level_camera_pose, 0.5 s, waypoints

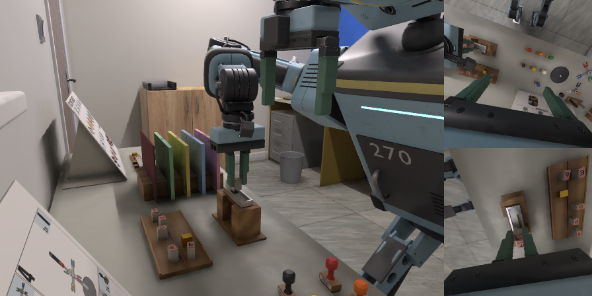R 33 249 652, 0 100 0, -92 0 -38, 19. L 103 52 456, 0 100 0, 46 0 -89, 110. Base. Camera 365, 0 26 97, 100 1 0
R508562413500600500408500462019 L526513364500600500546500411110 B500500500

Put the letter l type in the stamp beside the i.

R508563413500600500408500462000
